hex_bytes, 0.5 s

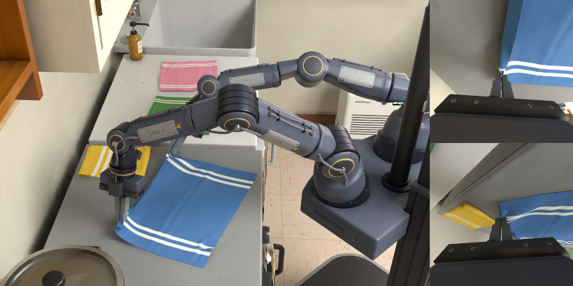R -141 1071 1406, -50 77 -39, 78 21 -58, 2. L -259 1068 1116, -10 96 -24, 93 0 -37, 3. Camera 1117, -1 60 80, 100 1 0

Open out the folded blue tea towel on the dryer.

88E7B58FB90881A822AFE8497558FA7F18047FFB15
